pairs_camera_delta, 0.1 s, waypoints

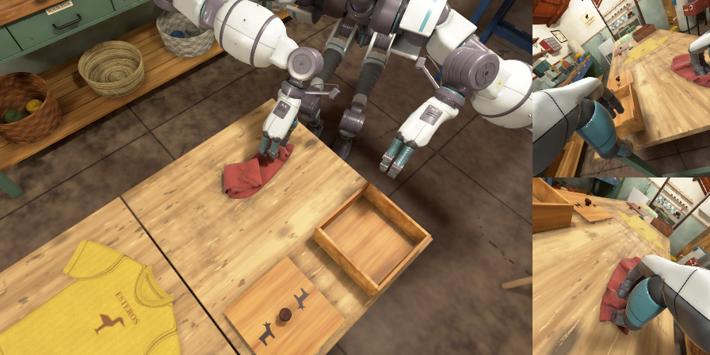R 34 -86 1012, -5 51 86, -62 65 -43, 26, tips 21 33 153, 29 80 154, 6 79 154. L 324 -48 868, -15 61 78, 61 -57 55, 60, tips 21 -18 153, 30 -98 154, 6 -98 154. Camera 855, 4 -50 -87

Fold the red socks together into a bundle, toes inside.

R: position x=-3 y=+4 z=+2 rotation rx=+0.0 ry=-0.1 rz=+0.1 grip=-5 thumb thumb_x=+0 thumb_y=+4 thumb_z=+0 index index_x=+0 index_y=-3 index_z=+0 middle middle_x=+0 middle_y=-3 middle_z=+0 | L: position x=+0 y=+1 z=+0 grip=+1 thumb thumb_x=+1 thumb_y=+0 thumb_z=+0 index index_x=+0 index_y=+0 index_z=+0 middle middle_x=+0 middle_y=+0 middle_z=+0
